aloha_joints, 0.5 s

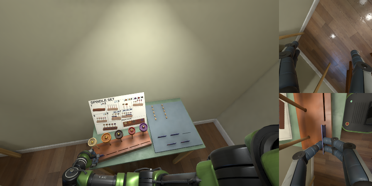R joints -78 20 74 -52 -84 -115, 307 247 900, 23 -19 -95, -97 -18 -19, 0, tips 0 -12 146, 12 2 142, -12 2 142. L joints 88 20 68 -13 -96 -49, 112 750 826, 30 29 -91, -71 -57 -42, 126, tips 0 75 145, 12 -74 147, -12 -74 147. Torso joints 713. Base. Head -9 49. Camera 109 -7 1716, 65 -10 -75, -15 -99 0
[1.542, 0.343, 1.180, -0.223, -1.674, -0.848, 1.00, 0.000, 0.075, 0.145, 0.012, -0.074, 0.147, -0.012, -0.074, 0.147, -1.357, 0.348, 1.288, -0.907, -1.474, -2.013, 0.00, 0.000, -0.012, 0.146, 0.012, 0.002, 0.142, -0.012, 0.002, 0.142, 0.713, 0.000, 0.000, 0.000, -0.152, 0.850]

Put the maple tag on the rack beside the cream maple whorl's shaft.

[1.542, 0.342, 1.180, -0.223, -1.674, -0.848, 1.00, 0.000, 0.075, 0.145, 0.012, -0.074, 0.147, -0.012, -0.074, 0.147, -1.355, 0.340, 1.290, -0.910, -1.467, -2.008, 0.00, 0.000, -0.004, 0.142, 0.012, -0.002, 0.140, -0.012, -0.001, 0.140, 0.713, 0.000, 0.000, 0.000, -0.152, 0.850]
